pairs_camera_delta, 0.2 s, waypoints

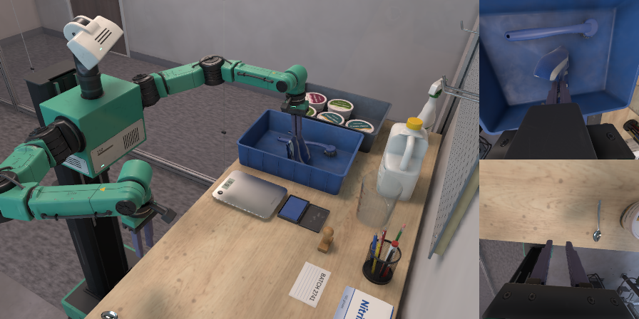R -238 221 976, -6 79 61, -49 51 -71, 27. L 211 -87 1426, 11 83 54, 88 17 -44, 4. Camera 1807, 3 -80 -60

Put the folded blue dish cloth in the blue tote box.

R: position x=+0 y=+0 z=+0 rotation rx=-0.3 ry=+0.0 rz=+0.1 | L: position x=-37 y=+17 z=+35 rotation rx=+3.1 ry=-3.8 rz=+5.4 grip=-4
